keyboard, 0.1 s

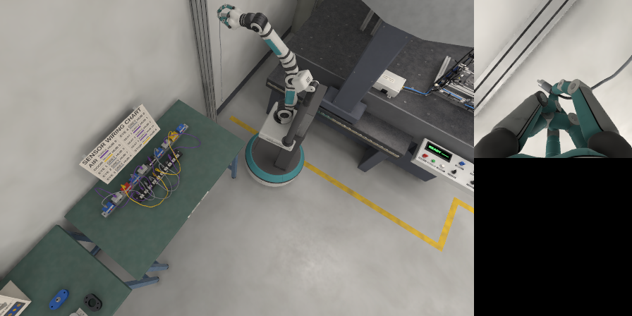R -65 951 1237, -79 30 53, -59 -16 -79, 21, tips 0 23 109, 10 -3 144, -16 -18 82, -5 7 143, -23 -7 146. Base. Camera 2529, 3 92 39, 100 -3 0

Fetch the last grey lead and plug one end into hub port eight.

> a1 r1 s4 x3
